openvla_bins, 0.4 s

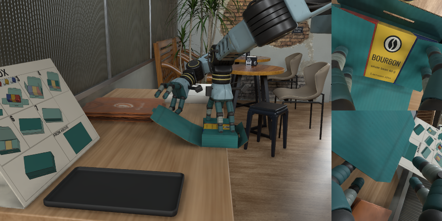R -1 -19 1131, -54 64 -55, -30 -75 -59, 78, tips 19 -48 131, 19 46 131, -19 46 131, -19 -46 131. L 178 40 1033, 0 97 25, 16 25 -95, 112, tips 20 66 131, 19 -66 131, -19 -66 132, -19 67 131. Base. Camera 354, -1 -97 -25

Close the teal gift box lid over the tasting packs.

112 111 126 128 129 127 171 128 129 128 128 128 128 128 128 128 128 128 128 107 127 131 128 131 131 229 127 128 128 128 128 128 128 128 128 128 128 128 128 128 128
